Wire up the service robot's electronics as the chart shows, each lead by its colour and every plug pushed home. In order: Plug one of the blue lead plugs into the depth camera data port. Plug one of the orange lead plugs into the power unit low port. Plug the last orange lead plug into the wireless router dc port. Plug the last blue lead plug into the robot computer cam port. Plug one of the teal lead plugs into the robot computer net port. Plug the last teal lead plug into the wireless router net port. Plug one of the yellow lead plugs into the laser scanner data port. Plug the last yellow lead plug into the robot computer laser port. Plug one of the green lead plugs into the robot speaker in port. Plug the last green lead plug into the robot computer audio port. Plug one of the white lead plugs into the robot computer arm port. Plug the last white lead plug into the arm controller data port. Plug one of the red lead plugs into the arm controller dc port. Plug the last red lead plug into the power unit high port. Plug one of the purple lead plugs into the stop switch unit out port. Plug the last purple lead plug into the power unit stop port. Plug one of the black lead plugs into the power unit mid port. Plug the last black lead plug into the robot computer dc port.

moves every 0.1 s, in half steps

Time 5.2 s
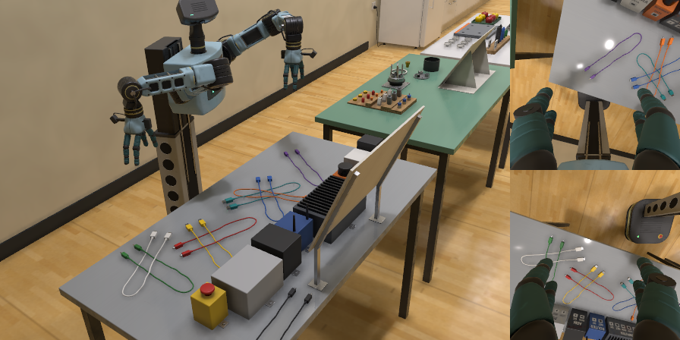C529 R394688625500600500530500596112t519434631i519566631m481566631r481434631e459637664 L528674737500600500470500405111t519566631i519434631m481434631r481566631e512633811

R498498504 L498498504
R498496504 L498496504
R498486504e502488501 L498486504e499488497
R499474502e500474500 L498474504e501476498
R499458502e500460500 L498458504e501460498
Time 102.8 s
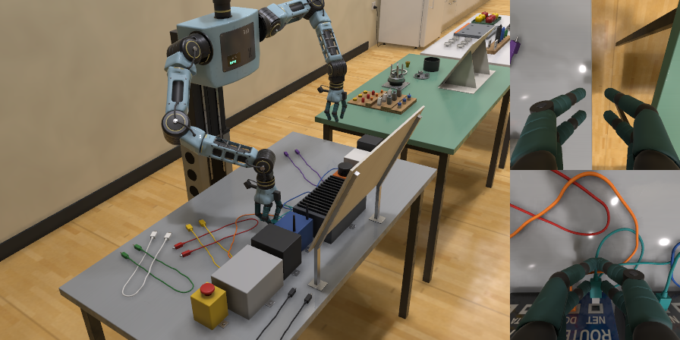C529 R497749607501600499560500580000t519498631i519506632m481515630r481488630e426668624 L575730772500600500560500580024t519520631i519480631m481479631r481521631e551619818

hold
R500498500502500501500
R505498494507500508500
R513498486512500512500
R517498484510498511500
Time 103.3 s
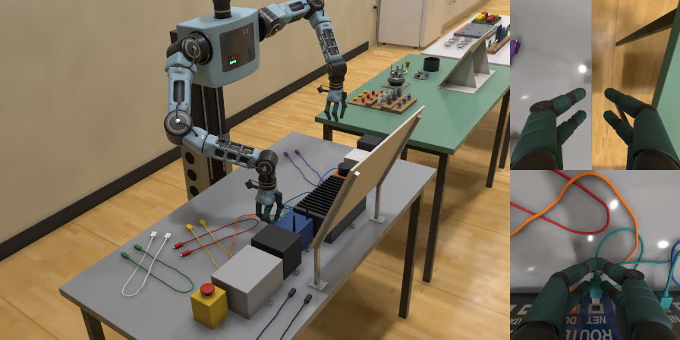C529 R497749606498600502560499580000t519498631i519506632m481515630r481488630e429668624 L575730772500600500560500580024t519520631i519480631m481479631r481521631e551619818

R519498485
R517498488
R511498490
R511498492500500500500
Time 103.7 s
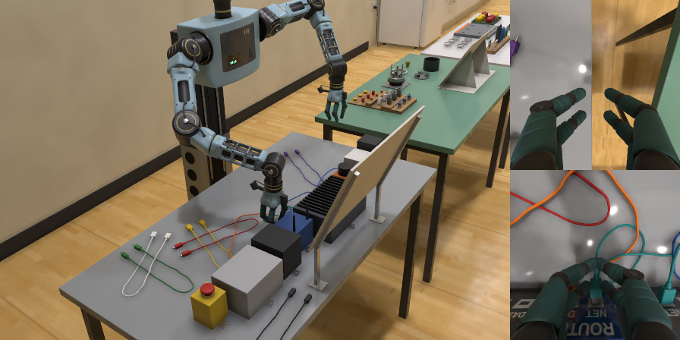C529 R501749604495600505560499580000t519498631i519506632m481515630r481488630e435668625 L575730772500600500560500580024t519520631i519480631m481479631r481521631e551619818

R509498491
hold
hold
hold
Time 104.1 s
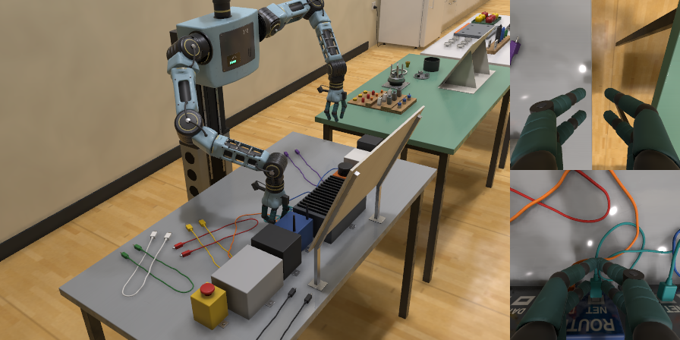C529 R501749603495600505560499580000t519498631i519506632m481515630r481488630e437668625 L575730772500600500560500580024t519520631i519480631m481479631r481521631e551619818

hold
hold
R504498495
R508498493
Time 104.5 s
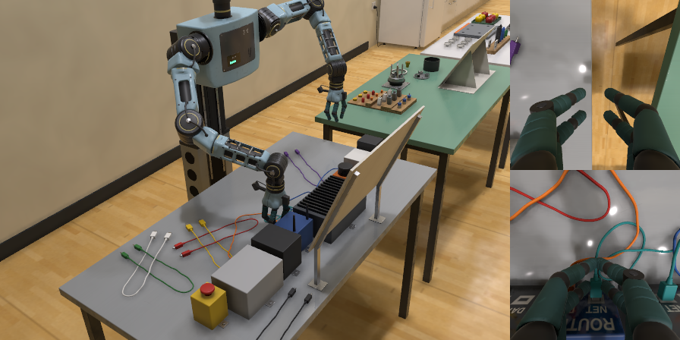C529 R502749603494600505560499580000t519498631i519506632m481515630r481488630e437668625 L575730772500600500560500580024t519520631i519480631m481479631r481521631e551619818

R513498491
R515498487
R516498485
hold
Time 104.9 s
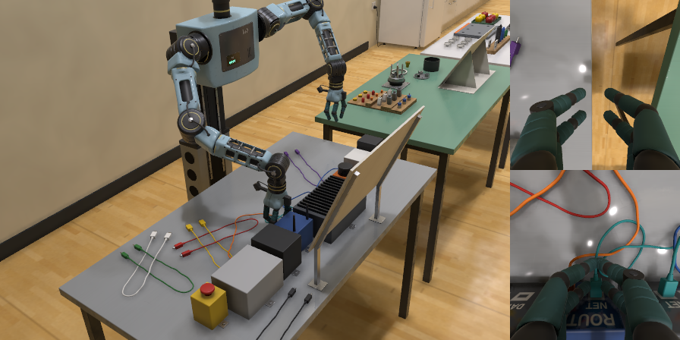C529 R503749602494600506560499580000t519498631i519506632m481515630r481488630e439668625 L575730773500600500560500580024t519520631i519480631m481479631r481521631e551619818

R502500496
R494500504
R491500505
hold
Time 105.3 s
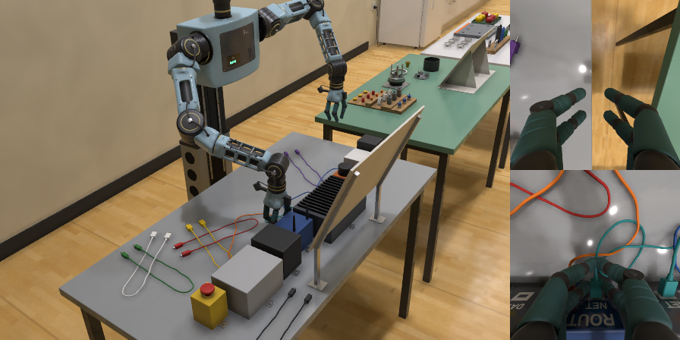C529 R503749602495600505560499580000t519498631i519506632m481515630r481488630e438668625 L575730772500600500560500580024t519520631i519480631m481479631r481521631e551619818

hold
hold
hold
R496500503t500526481i500460466m500461473r500538473
Rt500510492i500478485m500477488r500522488
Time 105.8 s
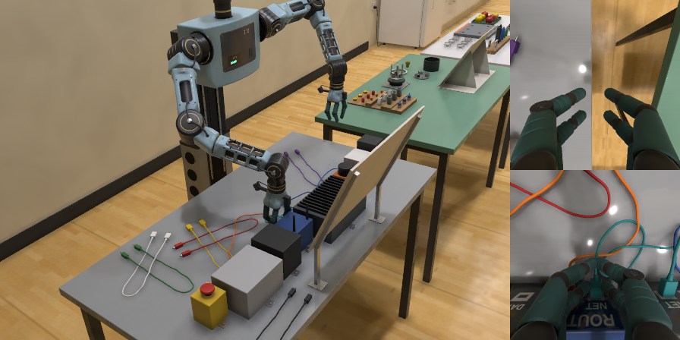C529 R503749602495600505560499580000t519497631i519506632m481515630r481487630e438668625 L575730772500600500560500580024t519520631i519480631m481479631r481521631e552618818

R497500501t500489499i500505497m500498499r500500499
R497498501t500482500i500515499m500507500r500491500
R498498499i500518500m500507501r500490501
R497492501i500513501m500507501r500491501
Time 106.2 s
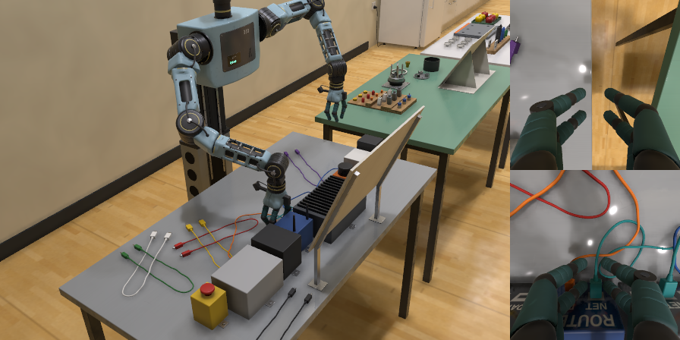C529 R503749602495600505560499580022t519481631i519519631m481520631r481480631e438668625 L575730772500600500560500580024t519520631i519480631m481479631r481521631e552618818

R492468503495506496500m500503501r500496501
R480446508491516491500i500501500m500501500
R459446511491552491500
R439464515492588494500t500499500
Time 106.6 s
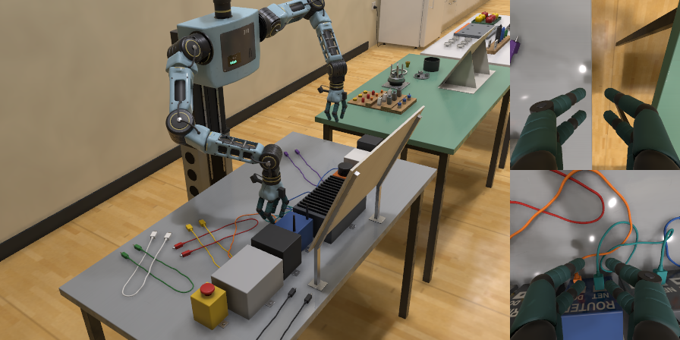C529 R499741603499600501572500569027t519479631i519522631m481522631r481477631e430667623 L575730772500600500560500580024t519520631i519480631m481479631r481521631e551619818

R426482515496616498500r500501500
R422496514500628500500
R421502513500632500500
R421504513500634500500
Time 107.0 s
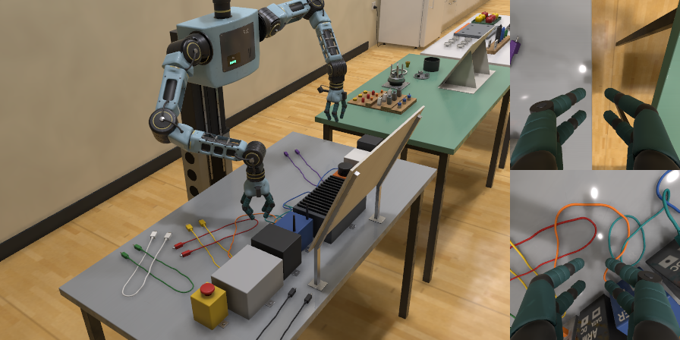C529 R487740605500600500600500505027t519478631i519522631m481522631r481478631e417666624 L575730772500600500560500580024t519520631i519480631m481479631r481521631e551619818

R422504514500634500500
R421504513502634501500
R422504514503634499500
R423504512500634500500
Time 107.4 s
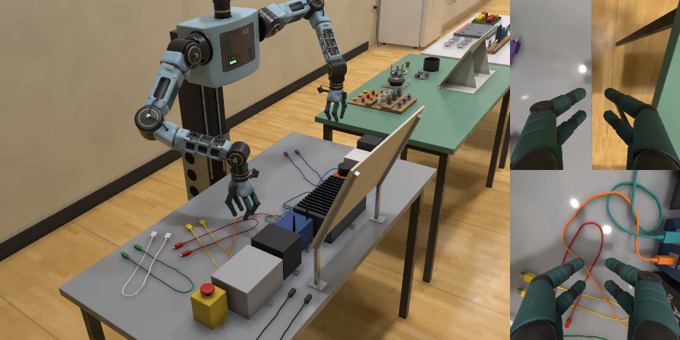C529 R474741608500600500575500434028t519478631i519522631m481522631r481478631e405664628 L575730772500600500560500580024t519520631i519480631m481479631r481521631e551619818

R421504511500634500500
R421504511500634500500e440476524
R421504513500634500500
R422504514502634501500
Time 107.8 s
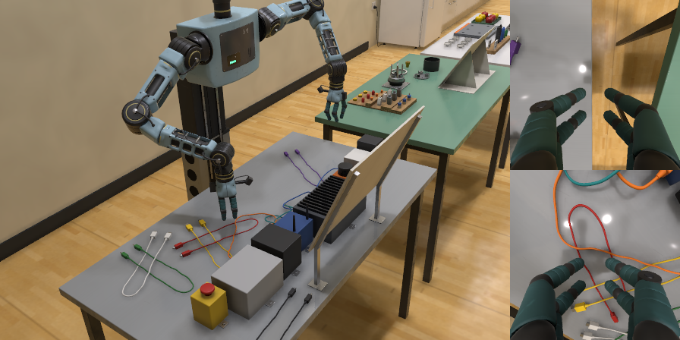C529 R461742610501600500508500400028t519478631i519522631m481522631r481478631e394660632 L575730772500600500560500580024t519520631i519480631m481479631r481521631e551619818

R422504514502634501500
R422504514502634501500
R422504514499632502500
R425504513499628502500
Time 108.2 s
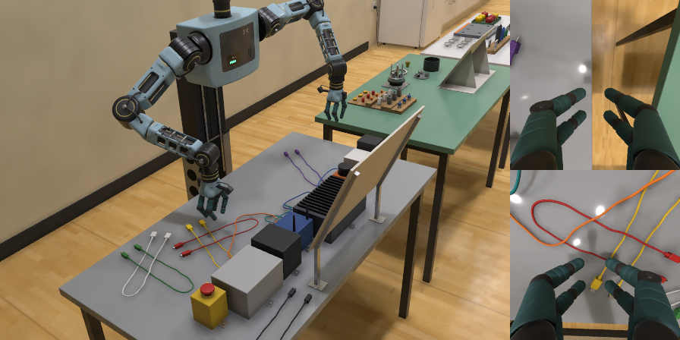C529 R449742612501600501436501423028t519478631i519522631m481522631r481478631e385659641 L575730772500600500560500580024t519520631i519480631m481479631r481521631e551619818

R433504510499612502500
R445504509499590502500
R466502506499556502500
R483502503499528502500
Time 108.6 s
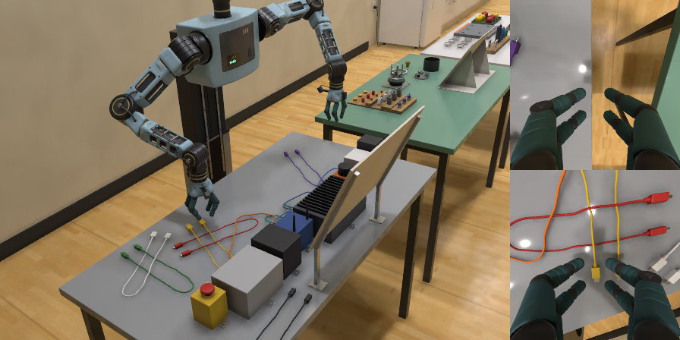C529 R441743613501600500408501461028t519478631i519522631m481522631r481478631e380662652 L575730772500600500560500580024t519520631i519480631m481479631r481521631e551619818

hold
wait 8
R499500502
hold
hold
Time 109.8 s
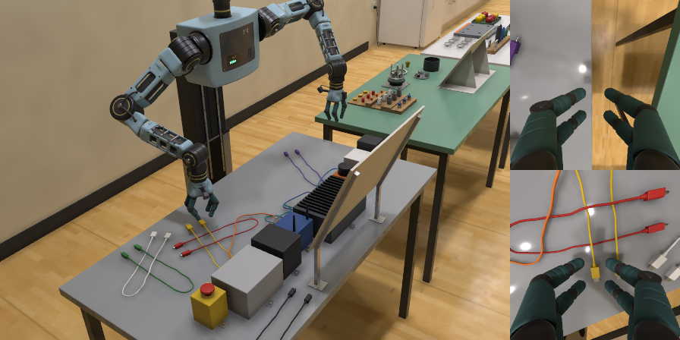C529 R441743613500600500407500463028t519478631i519522631m481522631r481478631e380662653 L575730772500600500560500580024t519520631i519480631m481479631r481521631e551619818

R499528506500490500500
R500554509500482500500
R500572509502482501500
R499570506500486500500m500499500r500501500e520522494
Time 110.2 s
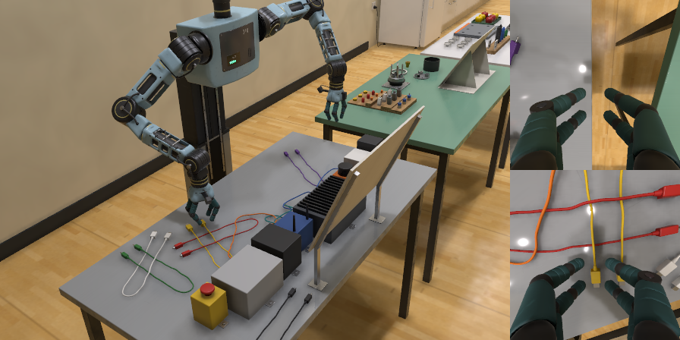C529 R441750614500600500410500456028t519478631i519522631m481522631r481478631e382665652 L575730772500600500560500580024t519520631i519480631m481479631r481521631e551619818

R498554504t500505499i500493498m500492498r500509497e515516496
R496534503t500504500i500496500m500495500r500506500
R497516501t500504500i500496500m500495500r500505500
Rt500503501i500498501m500497501r500503501
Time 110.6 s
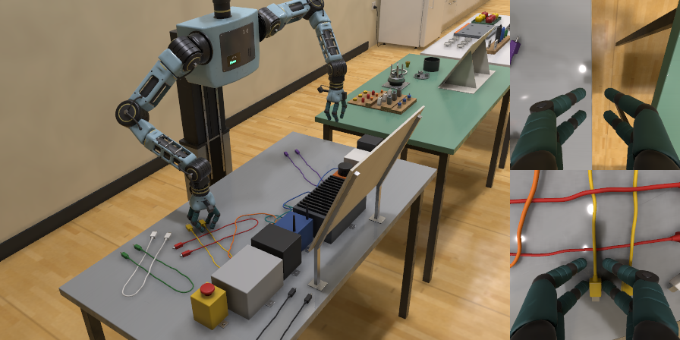C529 R441757614500600500411500454019t519482631i519518630m481517631r481484631e384667652 L575730772500600500560500580024t519520631i519480631m481479631r481521631e551619818

Rt500504501i500497501m500496501r500504501
Rt500504500i500496500m500498500r500505500
Rt500505500i500496500m500500499r500499500
Rt500506500i500495500m500500499r500499499
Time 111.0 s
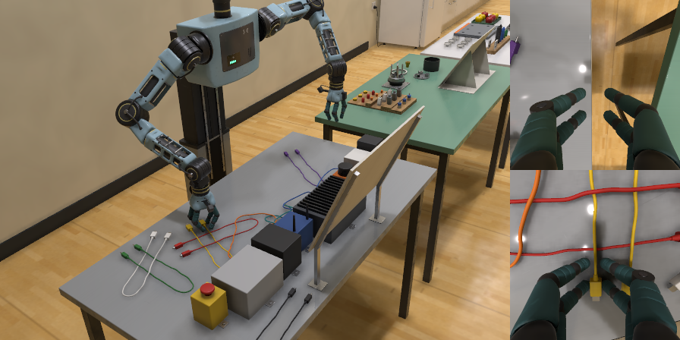C529 R441757614500600500411500454011t519486631i519514631m481517631r481485632e384667651 L575730772500600500560500580024t519520631i519480631m481479631r481521631e551619818

Ri500496500
Rt500505500i500496500
Rt500505500i500495500
Rt500505500
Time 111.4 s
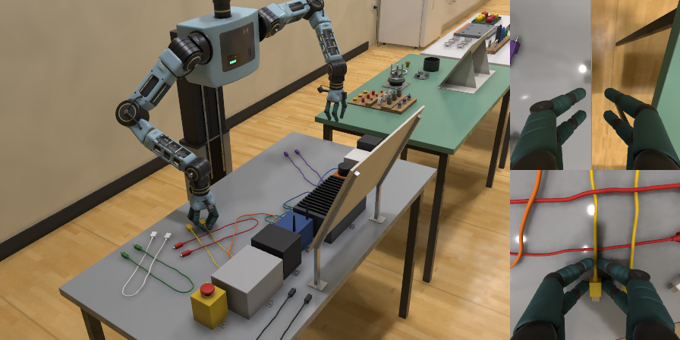C529 R441757614500600500412500453002t519492631i519510631m481517631r481484631e384667652 L575730772500600500560500580024t519520631i519480631m481479631r481521631e551619818

Rt500505500i500495500
Rt500506499i500494499
Rt500507499i500493499
Rt500510495i500487494m500489496r500511496
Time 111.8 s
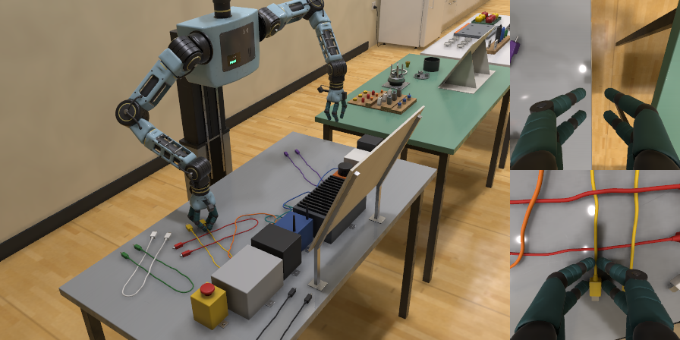C529 R441757614501600499412500453001t519493633i519510632m481517631r481484631e384667652 L575730773500600500560500580024t519520631i519480631m481479631r481521631e551619818

Rt500521487i500470481m500472486r500528486
Rt500531478i500457465m500459472r500541472
Rt500533476i500456462m500458469r500541469
R497500501t500532477i500457463
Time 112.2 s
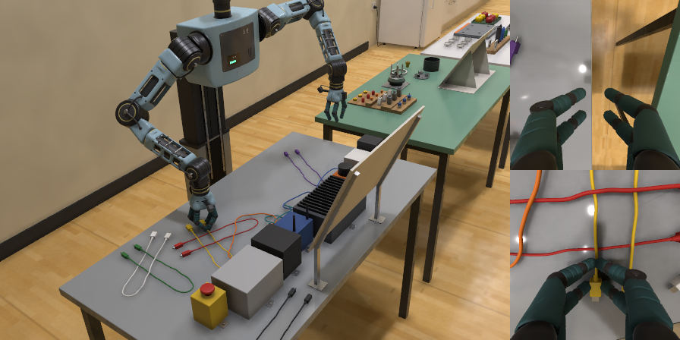C529 R441757614500600500411500453000t519495631i519507631m481514630r481487630e384667652 L575730772500600500560500580024t519520631i519480631m481479631r481521631e551619818

R497474501t500530479i500459465m500459470
R498446504500496500500
R496420522500476500500
R493412548500450500500
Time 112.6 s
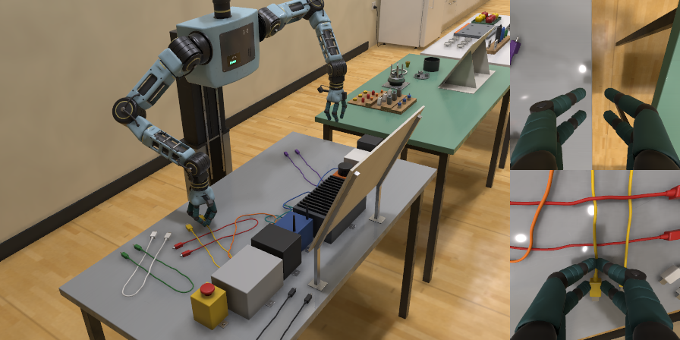C529 R441750615500600500413500450000t519496630i519506631m481514630r481487630e381663652 L575730772500600500560500580024t519520631i519480631m481479631r481521631e551619818

R490434577502418501500e456424485
R488464599502392501500e465424476
R487490611502378501500e476430471
R491498616502372501500e491438458
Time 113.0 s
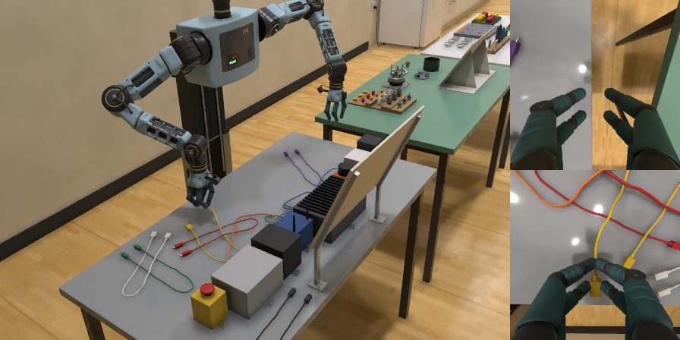C529 R439742629500600499451499413000t519496630i519506631m481514630r481487630e375651649 L575730772500600500560500580024t519520631i519480631m481479631r481521631e551619818

R512488613502370501500
R540474606503370499500
R572454595503372499500
R595438584502378501500
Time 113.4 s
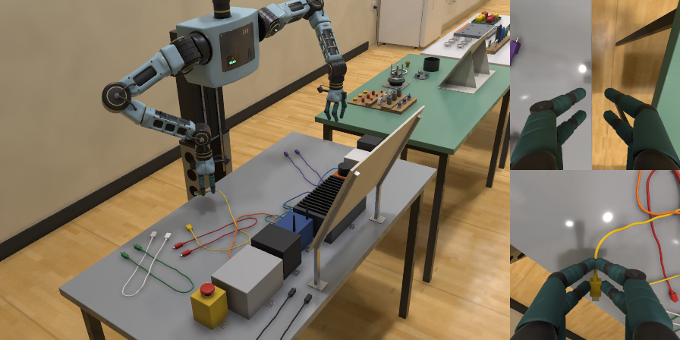C529 R444739647500600499522499403000t519496630i519506631m481514630r481487630e378647639 L575730772500600500560500580024t519520631i519480631m481479631r481521631e551619818

R612426572502382501500
R621422567502386501500
R629424564503388499500
R632432563503390499500
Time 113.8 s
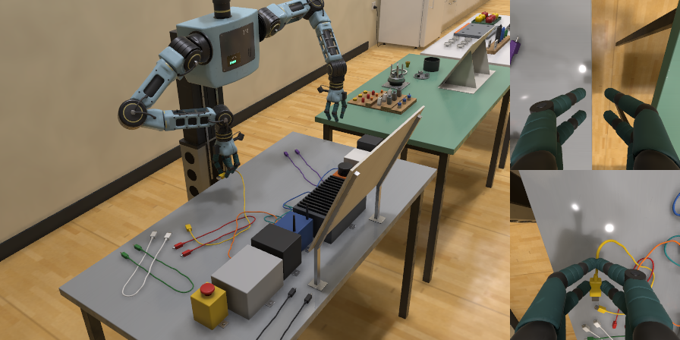C529 R463727658500600500577500437000t519496630i519506631m481514630r481487630e391662637 L575730772500600500560500580024t519520631i519480631m481479631r481521631e551619818

R640456559501396498500t499529479
R646484552500400500500r500540470
R650512548500406500500
R650530543500412500500
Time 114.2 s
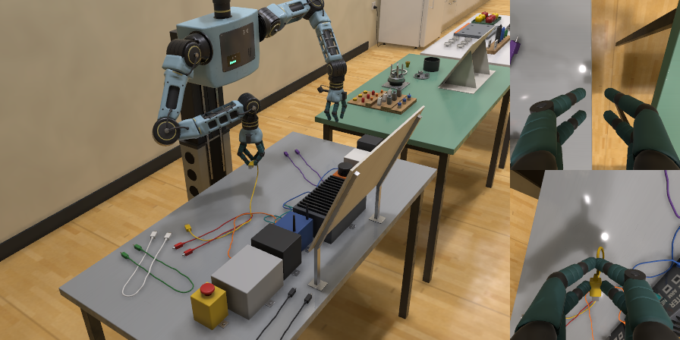C529 R487723667499600500599501490000t520496631i519506631m481514630r481487630e417679639 L575730772500600500560500580024t519520631i519480631m481479631r481521631e551619818

R648542542501418498500
R646548539500420496500
R646550539500420496500
R645552536500422496500
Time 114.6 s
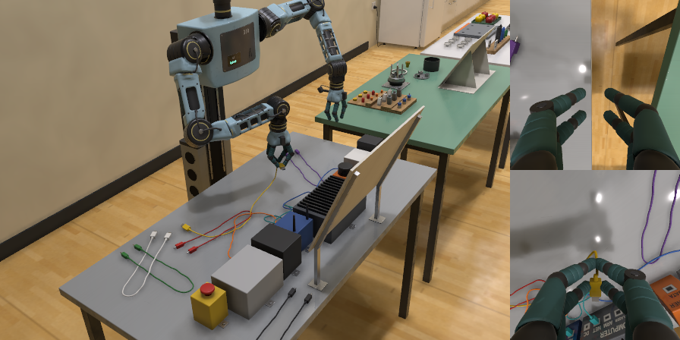C529 R512731674499600499593501536000t519497630i519506631m481514630r481487630e443682643 L575730772500600500560500580024t519520631i519480631m481479631r481521631e551619818

R641552534502424496500
R637552528502430496500
R625554518502440496500
R610556502500454496500
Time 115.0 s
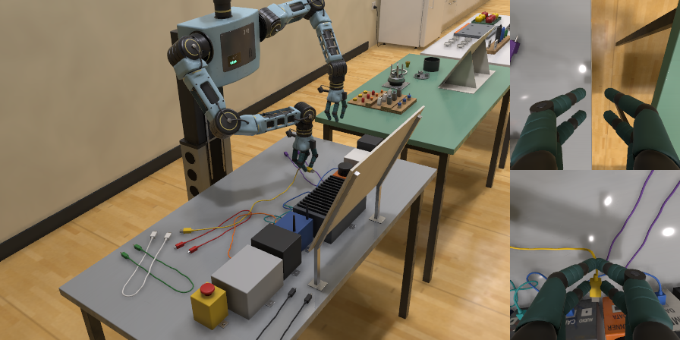C529 R535740679499600499570502571000t519497630i519506631m481514630r481487630e465677651 L575730772500600500560500580024t519520631i519480631m481479631r481521631e551619818

R586554488501470494500
R563548479
R536532480
R515518487502500496500
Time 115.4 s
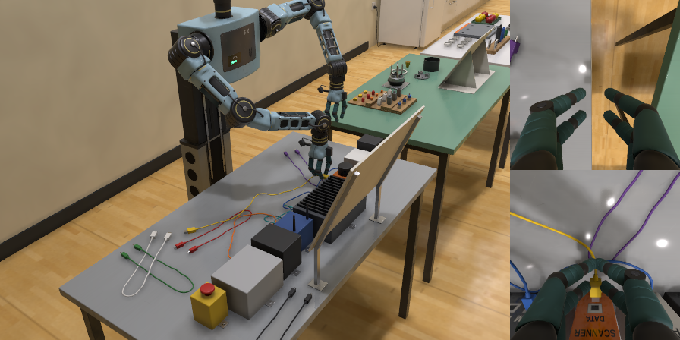C529 R548748677500600499560501580000t519497630i519506631m481514630r481487630e476672659 L575730772500600500560500580024t519520631i519480631m481479631r481521631e552618818

R503508495
R498504499501500498500
hold
hold
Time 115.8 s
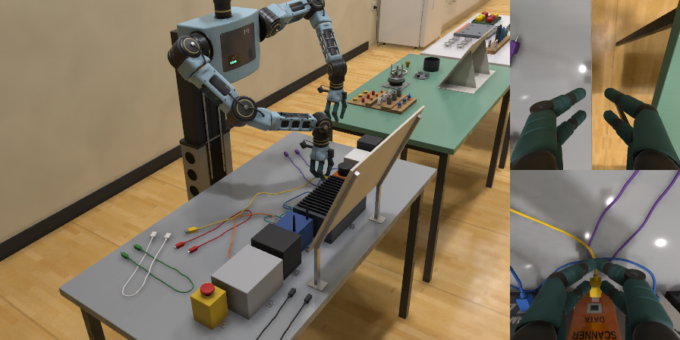C529 R549749676501600499560500580000t519497630i519506631m481514630r481487630e477671660 L575730772500600500560500580024t519520631i519480631m481479631r481521631e552618818

hold
hold
R496498498
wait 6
R496498498
hold
hold
hold
hold
R502498492504498500500
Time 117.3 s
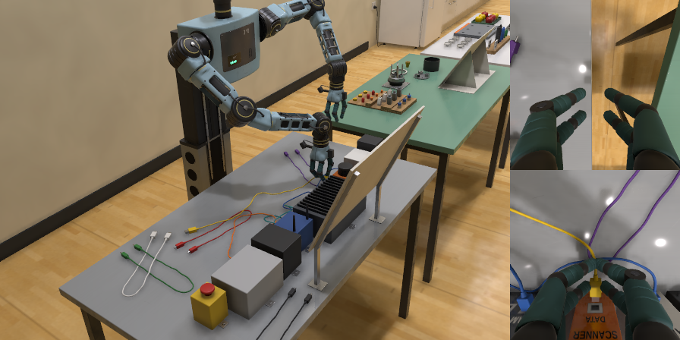C529 R549749676501600499560500580000t519497630i519506631m481514630r481487630e477671659 L575730772500600500560500580024t519520631i519480631m481479631r481521631e552618818

R507498486507498499500
R513498482507498499500
R515498483504498500500
R515498487
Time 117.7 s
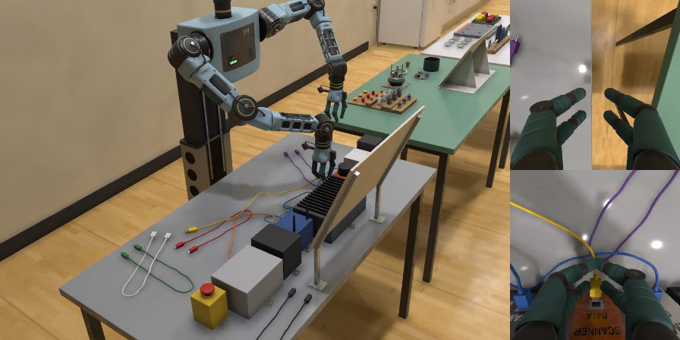C529 R551749674501600503559497581000t519497630i519506631m481514630r481487630e478670659 L575730772500600500560500580024t519520631i519480631m481479631r481521631e552618818

R512498488
R509498491
R509498491
hold
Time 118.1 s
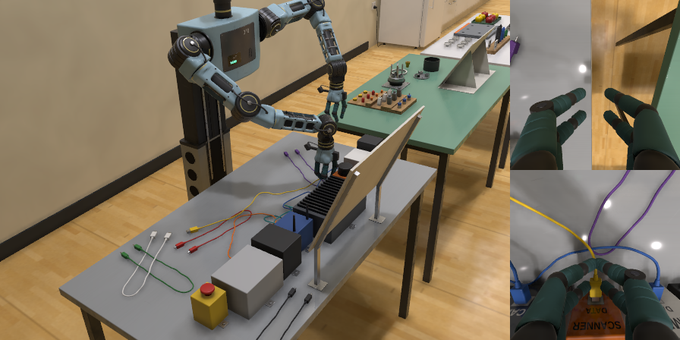C529 R553749672501600503559497581000t519497630i519506631m481514630r481487630e481668661 L575730773500600500560500580024t519520631i519480631m481479631r481521631e552618818

hold
hold
hold
hold
R503498495
